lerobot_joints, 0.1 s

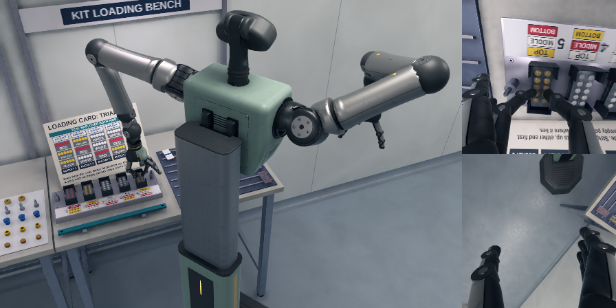R joints -28 128 32 129 -66 25 64, 412 -313 399, 0 0 -100, 0 100 0, 126, tips 0 -75 145, 23 74 147, 0 74 147, -23 74 147. L joints 37 106 -118 117 -9 -12 51, 77 529 63, 2 -1 -100, -83 56 -2, 10, tips 0 16 145, 23 -85 142, 0 -11 147, -23 -80 144. Torso joints 944. Base. Camera -956 -644 1312, 67 44 -60, 56 -83 1
{"right_j1.pos": -27.6, "right_j2.pos": 128.4, "right_j3.pos": 32.1, "right_j4.pos": 128.8, "right_j5.pos": -66.4, "right_j6.pos": 24.6, "right_j7.pos": 63.8, "right_grip.pos": 100, "right_thumb_x.pos": 0.0, "right_thumb_y.pos": -75.3, "right_thumb_z.pos": 145.1, "right_index_x.pos": 23.0, "right_index_y.pos": 73.6, "right_index_z.pos": 146.7, "right_middle_x.pos": 0.0, "right_middle_y.pos": 73.6, "right_middle_z.pos": 146.7, "right_ring_x.pos": -23.0, "right_ring_y.pos": 73.6, "right_ring_z.pos": 146.7, "left_j1.pos": 37.1, "left_j2.pos": 106.2, "left_j3.pos": -118.0, "left_j4.pos": 116.5, "left_j5.pos": -9.4, "left_j6.pos": -12.4, "left_j7.pos": 50.5, "left_grip.pos": 8, "left_thumb_x.pos": 0.0, "left_thumb_y.pos": 16.2, "left_thumb_z.pos": 145.1, "left_index_x.pos": 23.0, "left_index_y.pos": -84.9, "left_index_z.pos": 142.4, "left_middle_x.pos": 0.0, "left_middle_y.pos": -11.5, "left_middle_z.pos": 147.0, "left_ring_x.pos": -23.0, "left_ring_y.pos": -80.1, "left_ring_z.pos": 144.4, "t1.pos": 944.2, "forward.pos": 0.0, "left.pos": 0.0, "turn_left.pos": 0.0}

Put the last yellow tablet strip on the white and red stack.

{"right_j1.pos": -27.5, "right_j2.pos": 128.4, "right_j3.pos": 32.1, "right_j4.pos": 128.9, "right_j5.pos": -66.5, "right_j6.pos": 24.5, "right_j7.pos": 63.8, "right_grip.pos": 100, "right_thumb_x.pos": 0.0, "right_thumb_y.pos": -75.3, "right_thumb_z.pos": 145.1, "right_index_x.pos": 23.0, "right_index_y.pos": 73.6, "right_index_z.pos": 146.8, "right_middle_x.pos": 0.0, "right_middle_y.pos": 73.6, "right_middle_z.pos": 146.8, "right_ring_x.pos": -23.0, "right_ring_y.pos": 73.6, "right_ring_z.pos": 146.8, "left_j1.pos": 37.1, "left_j2.pos": 105.9, "left_j3.pos": -118.2, "left_j4.pos": 116.4, "left_j5.pos": -9.0, "left_j6.pos": -12.6, "left_j7.pos": 50.6, "left_grip.pos": 0, "left_thumb_x.pos": 0.0, "left_thumb_y.pos": 3.1, "left_thumb_z.pos": 139.4, "left_index_x.pos": 23.0, "left_index_y.pos": -84.8, "left_index_z.pos": 142.5, "left_middle_x.pos": 0.0, "left_middle_y.pos": 9.3, "left_middle_z.pos": 136.4, "left_ring_x.pos": -23.0, "left_ring_y.pos": -79.8, "left_ring_z.pos": 144.6, "t1.pos": 944.2, "forward.pos": 0.2, "left.pos": 0.0, "turn_left.pos": 0.0}
